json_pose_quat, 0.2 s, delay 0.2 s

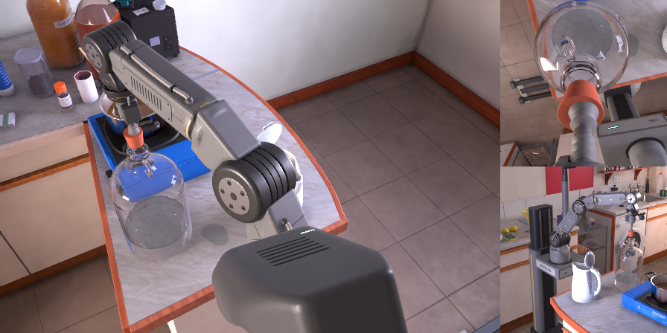R 581 141 368, 0 0 -100, 0 -100 0, 0. Base. Camera -134 239 996, 60 -31 -74, -46 -89 -1
{"arm": {"position": [0.581, 0.141, 0.368], "rotation": [0.000, 1.000, 0.000, 0.001], "gripper": 0.000}, "base": [0.000, 0.000, 0.000]}

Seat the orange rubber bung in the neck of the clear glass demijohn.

{"arm": {"position": [0.581, 0.141, 0.357]}}
